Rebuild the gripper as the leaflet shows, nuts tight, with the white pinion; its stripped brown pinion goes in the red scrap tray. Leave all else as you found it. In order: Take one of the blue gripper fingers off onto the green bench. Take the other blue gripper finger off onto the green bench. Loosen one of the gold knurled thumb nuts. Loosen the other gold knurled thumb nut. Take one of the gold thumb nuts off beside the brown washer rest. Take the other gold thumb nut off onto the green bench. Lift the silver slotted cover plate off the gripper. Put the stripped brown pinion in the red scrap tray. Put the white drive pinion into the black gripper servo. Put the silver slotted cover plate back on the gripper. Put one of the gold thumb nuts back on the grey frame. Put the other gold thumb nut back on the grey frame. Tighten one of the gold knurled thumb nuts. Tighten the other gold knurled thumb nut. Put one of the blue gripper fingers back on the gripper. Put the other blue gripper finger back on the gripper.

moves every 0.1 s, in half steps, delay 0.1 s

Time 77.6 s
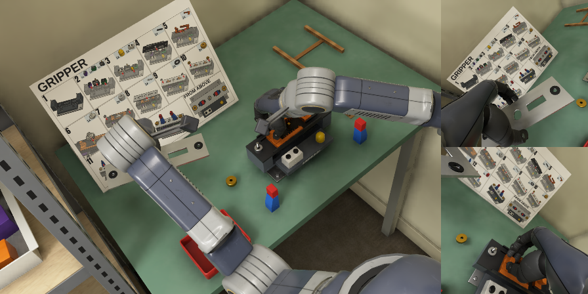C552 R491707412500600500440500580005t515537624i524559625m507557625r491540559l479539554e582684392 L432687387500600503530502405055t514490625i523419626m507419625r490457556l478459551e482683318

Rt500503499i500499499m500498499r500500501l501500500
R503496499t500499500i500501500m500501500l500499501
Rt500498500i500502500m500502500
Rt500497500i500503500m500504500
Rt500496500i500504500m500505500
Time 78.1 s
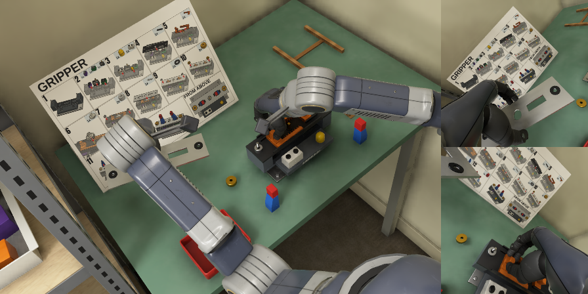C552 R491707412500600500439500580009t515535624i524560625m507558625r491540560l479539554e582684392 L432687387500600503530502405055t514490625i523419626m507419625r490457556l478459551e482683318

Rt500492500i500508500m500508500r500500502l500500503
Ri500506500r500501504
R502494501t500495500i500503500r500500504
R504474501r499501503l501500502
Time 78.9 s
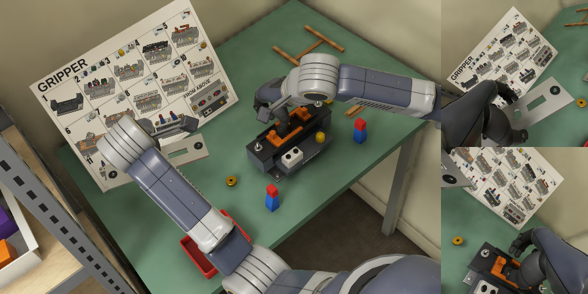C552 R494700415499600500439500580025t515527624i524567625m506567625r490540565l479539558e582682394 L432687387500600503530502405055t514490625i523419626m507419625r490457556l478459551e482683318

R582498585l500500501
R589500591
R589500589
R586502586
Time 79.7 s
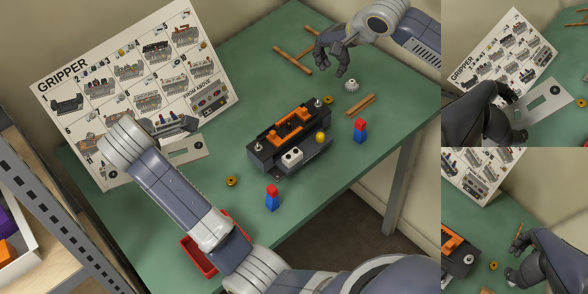C552 R530702452500600500435500576026t515526624i524567625m506568625r490540566l478539560e608685396 L432687387500600503530502405055t515490625i523419626m507419625r490457556l478459551e482683318

R561562546500468500500
R538566527500480500500
R516560509
R504536499
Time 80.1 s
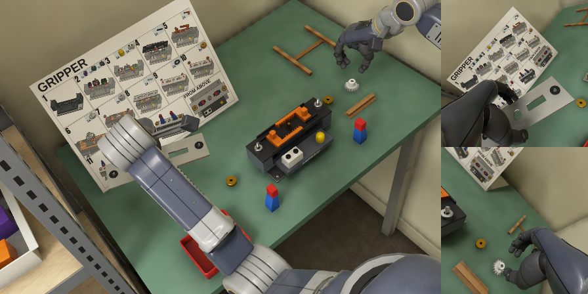C552 R543715462500600499421500562028t515525624i524568625m506568625r490540566l478539560e615686393 L432687387500600502530502405055t515490625i523419626m507419625r490457556l478459551e482683318

hold
hold
R501498498
R501502498t500502500i500498500m500498500
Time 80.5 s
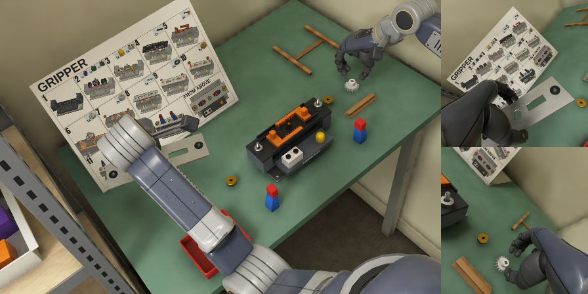C552 R544720463500600500421500562028t515525624i524568625m506568625r490540566l478539560e615688391 L432687387500600502530502405055t515490625i523419626m507419625r490457556l478459551e482683318

R501514498t500504499i499500500r500500499
R500526500t500502500i500498500r500499500
R500526500500498500500t500502499i499500500m500499499r500500499
R501520498t500505499i500498500m500498499r500500498l501501498
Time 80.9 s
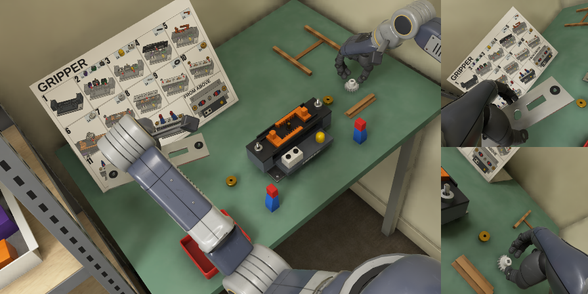C552 R544724463500600500421500562024t515528624i524567625m506566625r490540566l478539560e614688391 L432687387500600502530502405055t515490625i523419626m507419625r490457556l478459551e482683318

R501516498t500499500i500501500m500499500r500501500l501500500
R501514498t500502500i500499500m500498500r500500499l501500499
R503508499t500501501i500497500m500496500r500500502l500500501
R503502499m500496501r500500501
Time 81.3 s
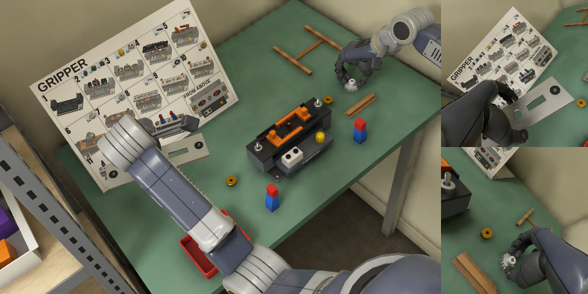C552 R544728463500600500421500561021t515530623i523567625m506564625r490540565l479539559e614689390 L432687387500600502530502405055t515490625i523419626m507419625r490457556l478459551e482683318

Rt500502501i500497501m500496501
Rt500503500i500497500m500496500
Rt500504500i500496500m500494500
Rt500504500i500494500m500494500
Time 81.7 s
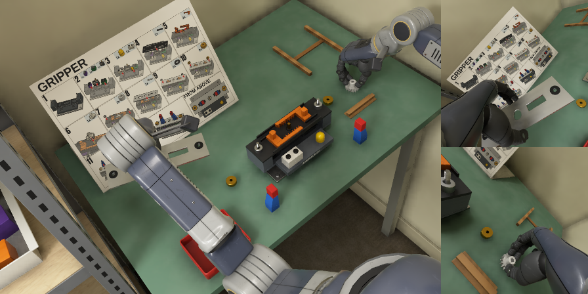C552 R544728463500600500421500561013t515532624i523562625m506559625r490540566l479539559e614689390 L432687387500600502530502405055t515490625i523419626m507419625r490457556l478459551e482683318

Rt500499500m500499500
Ri500495500m500501499 Lt502487499m499506499
R501500498t500505498i500499499m500496498
R501498498t500510498i500499499m500495498r500500497l500500498
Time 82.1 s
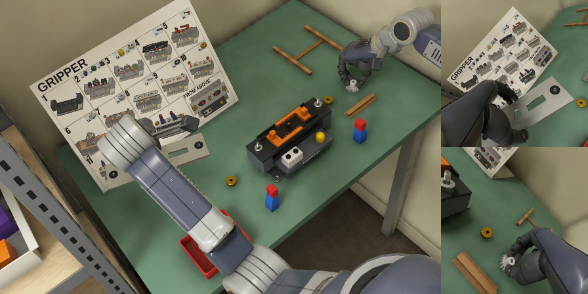C552 R544728463500600500421500561011t515531625i524558626m506558625r490540566l479539559e614689390 L432687387500600502530502405055t515490625i523419626m507419625r490457556l478459551e482683318

R501486498t500508498i500500499m500496499
R501472498t500506499r500500497l501500497
R501468498i499498499r500500497
R501472498r500501498l500501498
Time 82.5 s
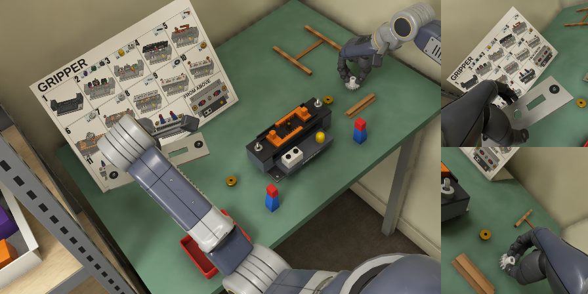C552 R544724463500600500421500561009t515533624i524559625m507557626r490540563l479539557e614689390 L432687387500600502530502405055t516490625i523419626m506419625r490457556l478459551e482683318

R501482498 Lt500488499
R501492498
Rt500506498m499496498r500501499l500500499
hold
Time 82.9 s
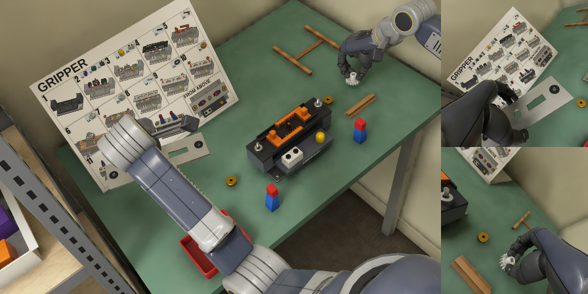C552 R544721463500600500421500561009t515533625i523559625m507557626r490541561l478540555e614688391 L432687387500600502530502405055t516490625i523419626m506419625r490457556l478459551e482683318

R501494498t500507498r500500498
R501468498e505488512
R499438496l501500499e505480523 Lt499488499i500506500
R493416487e502476528
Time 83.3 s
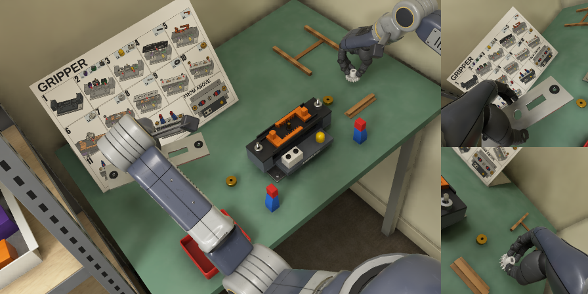C552 R544717463500600500421500561009t515534624i523559625m506556625r490541559l478540554e614687392 L432687387500600502530502405055t516490625i523419626m506419625r490457556l478459551e482683318

R480406477500498500500m500496499r500501499e494472532
R458424455500484500500i500497499l500501499e485474527
R438450436500468500500
R429476425500462500500m500495498
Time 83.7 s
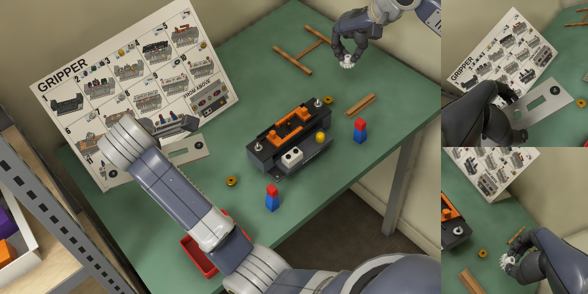C552 R537700456500600500416500554009t515534624i524559625m506556626r490542559l479541553e614682398 L432687387500600502530502405055t514490625i524419626m506419626r490457556l478459551e482683318

R424494422500462500500
R422500421500464500500
R422500421500466500500
R424498422499466502500e458488512
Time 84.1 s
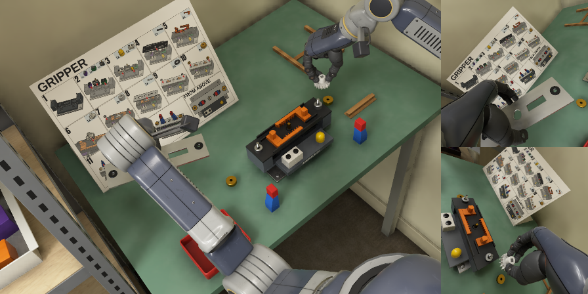C552 R519698439500600501404500528008t515534624i524559625m506556626r490542558l478541553e606681400 L432687387500600502530502405055t514490625i524419626m506419626r490457556l478459551e482683318

R427496425499466502500e458484512
R438498436500470500500
R452504451500474500500
R470520468499484502500
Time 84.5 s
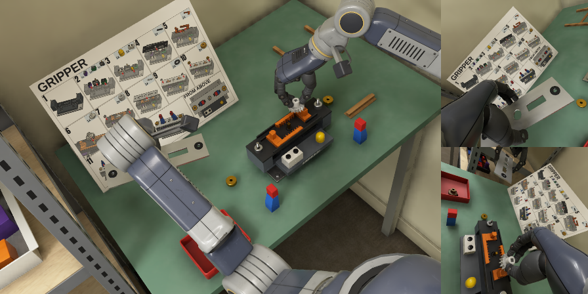C552 R504698424501600501400500504008t515534624i524559625m506556626r490542558l478541553e597678402 L432687387500600502530502405055t514490625i524419626m506419626r490457556l478459551e482683318

R483532480
R493524487
hold
hold
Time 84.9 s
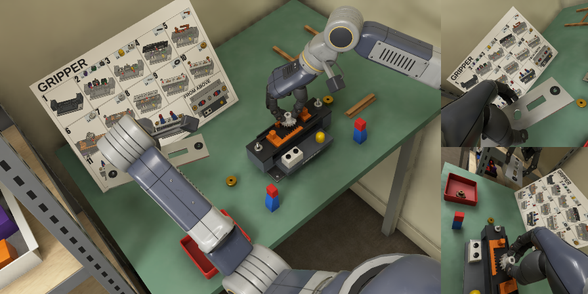C552 R500703421500600500400500499008t515534624i524559625m506556626r490542558l478541553e594680400 L432687387500600502530502405055t514490625i524419626m506419626r490457556l478459551e482683318

hold
R502506501
R502514501500498500500
R502516501
R503516499
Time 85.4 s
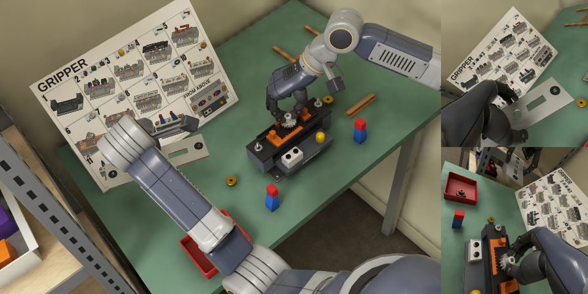C552 R500705421500600500400500499008t515534624i524559625m506556626r490542558l478541553e595680400 L432687387500600502530502405055t514490625i524419626m506419626r490457556l478459551e482683318

R503516499
R503516499
R503510499
hold
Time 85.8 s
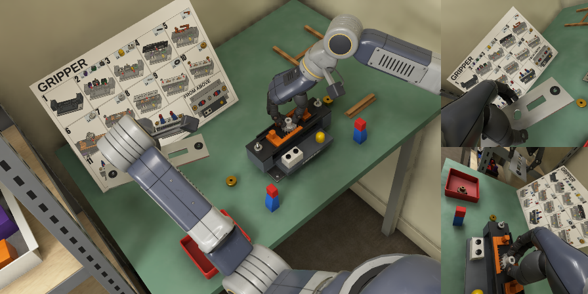C552 R500709421500600500400500498008t516534624i524559625m506555625r490542558l478541553e595682398 L432687387500600502530502405055t514490625i524419626m506419626r490457556l478459551e482683318

hold
R503500499t500503499i500499500m500498499
R503498499t500499500i500499500m500499500
Rt500498500i500502500m500502500
Rt500497500i500503500m500503500
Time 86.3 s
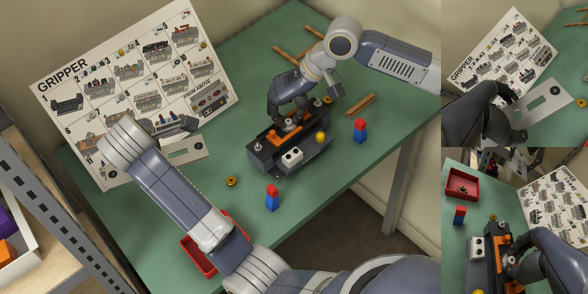C552 R500709421500600500400500498009t516533624i524559625m506555625r490542558l478541553e595682398 L432687387500600502530502405055t514490625i524419626m506419626r490457556l478459551e482683318

R501498498t500497500i500504500m500504500
Rt500494500i500507500m500511500r500500502l500500501
Rt500496500i500505500r500499504l500499504
Rr500499505
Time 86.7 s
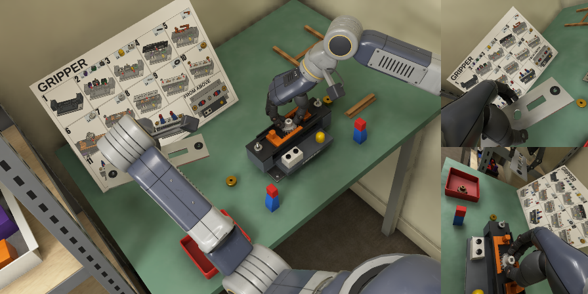C552 R500709421500600500400500498018t516529624i524564625m506561625r490542559l478541553e595682398 L432687387500600502530502405055t514490625i524419626m506419626r490457556l478459551e482683318

Rm500502500r500499504l500500503
R503496499r500499503l500500502
R503482499
R503466499r500500502
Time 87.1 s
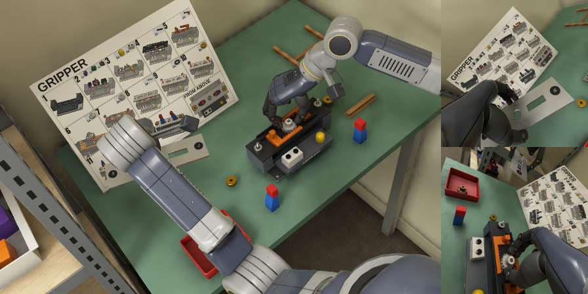C552 R500709421500600500400500498025t515527624i524567625m506567625r490541564l478540557e595682398 L432687387500600502530502405055t514490625i524419626m506419626r490457556l478459551e482683318

R503454499l501499502
R503454499e493476521
R501472498l500499501
R503490499
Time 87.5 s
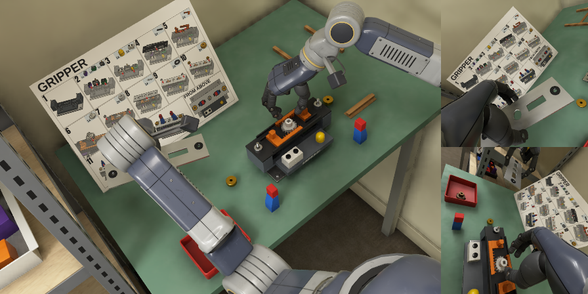C552 R500700421500600500400500498026t515526624i524567625m506567625r491541566l479539559e594678401 L432687387500600502530502405055t514490625i524419626m506419626r490457556l478459551e482683318

hold
hold
R519498521500504500500t500499500i500501500m500501500
R538498546500506500500t500498500i500503500m500502500 L504498499t501488499i500506499
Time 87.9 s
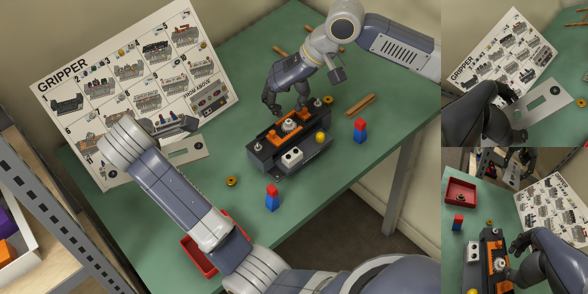C552 R501699421500600500400500498026t515526624i524567625m506567625r491541566l478539560e594678402 L432687387500600502530502405055t514490625i524419626m506419626r490457556l478459551e482683318

R553498565500508500500 L520502509500498500500
R562496576500510500500t500497500i500503500m500503500 L541506517500496500500
R567494580500512500500 L559508525502492501500
R566498577500512500500t500497500i499502500m500503500 L568510532502490501500
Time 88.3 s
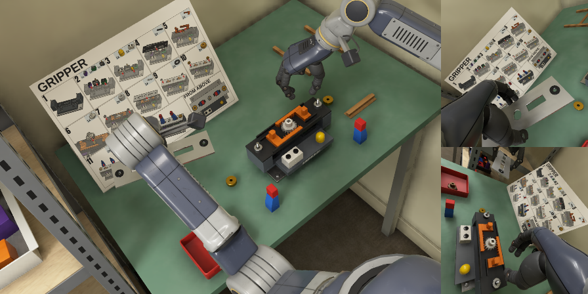C552 R511698435500600500400500505030t515524624i524570625m506570625r491541566l478539560e600677403 L436688389500600503531502405055t515490625i524419626m506419626r490457556l478459551e484684318

R559514573501510498500e524488510 L573514534500490500500
R551536564501508498500i500501500e520494504 L574514532500490500500
R532566539500506500500e510514488 L574514532501490498500
R514588515e503526478 L573514534501490498500
